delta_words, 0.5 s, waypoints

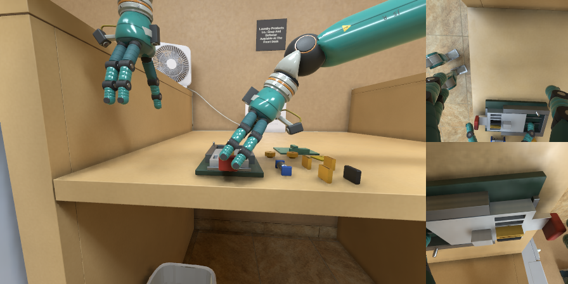R 35 74 349, -59 81 2, -11 -6 -99, 126, tips 0 -93 134, 12 91 135, -12 91 135. L -142 -35 351, 0 100 0, 12 0 99, 126, tips 0 75 145, 12 -74 147, -12 -74 147. Head -18 8. Camera 966, 0 14 99, 100 0 0

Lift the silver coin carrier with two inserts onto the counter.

R down 5 tipaway 0t500500500i500500500m500500500 L right 0
